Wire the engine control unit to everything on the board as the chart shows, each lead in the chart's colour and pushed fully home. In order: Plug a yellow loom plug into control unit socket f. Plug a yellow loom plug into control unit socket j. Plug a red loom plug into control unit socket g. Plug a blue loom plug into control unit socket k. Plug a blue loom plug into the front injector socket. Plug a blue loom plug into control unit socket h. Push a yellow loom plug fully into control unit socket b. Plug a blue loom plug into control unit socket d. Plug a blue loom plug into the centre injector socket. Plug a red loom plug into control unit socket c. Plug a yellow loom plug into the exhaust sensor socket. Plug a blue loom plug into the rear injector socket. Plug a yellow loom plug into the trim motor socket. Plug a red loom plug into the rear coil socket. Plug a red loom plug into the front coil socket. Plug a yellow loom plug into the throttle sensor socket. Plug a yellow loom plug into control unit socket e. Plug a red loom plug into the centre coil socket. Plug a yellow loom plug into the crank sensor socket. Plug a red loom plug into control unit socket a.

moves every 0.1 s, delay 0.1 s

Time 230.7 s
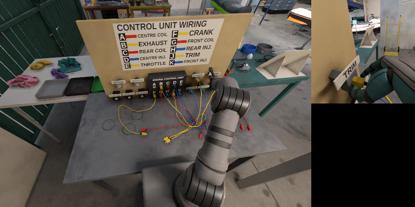C549 R597634420486562577598500518019t512519604i513562605m505537559e554571312 E492549

hold
Rm500500501
hold
R500498499
R501492492
R502485483500499500500
R501480472500494500500
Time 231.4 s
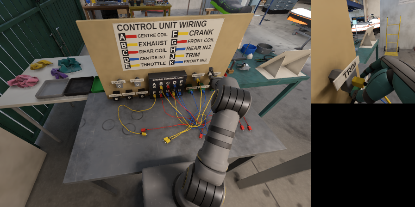C549 R597633419486562577598500518019t513517604i513562605m505536562e554570311 E492549

R498482467500488501500
R493491468500482501500
R490499474500479501500
R488503480501477500500
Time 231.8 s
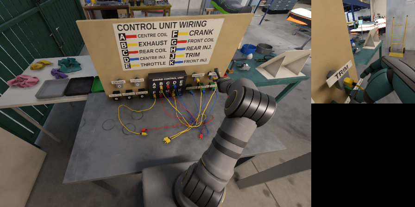C549 R596627408476562575596501530019t513517604i513562605m505537562e560563299 E492549

R488504483501477501500
R489504483501477501500
R489505483501477501500
R489506483501477501500
